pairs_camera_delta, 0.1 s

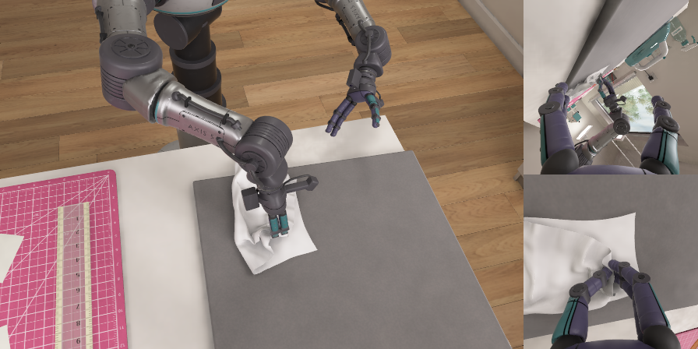R 24 85 697, 12 71 70, 29 65 -70, 0, tips 0 -4 97, 8 3 98, -8 3 98. L 163 -86 791, -29 91 -30, 64 -5 -77, 83, tips 0 50 95, 8 -49 96, -8 -49 96. Camera 1510, 3 -58 -82

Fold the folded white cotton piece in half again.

R: position x=+11 y=-1 z=+3 rotation rx=+0.5 ry=+0.8 rz=-1.2 grip=+1 thumb thumb_x=+0 thumb_y=+15 thumb_z=-8 index index_x=+0 index_y=-13 index_z=-6 middle middle_x=+0 middle_y=-13 middle_z=-6 | L: position x=+0 y=+0 z=+0 thumb thumb_x=+0 thumb_y=+0 thumb_z=+0 index index_x=+0 index_y=+0 index_z=+0 middle middle_x=+0 middle_y=+0 middle_z=+0
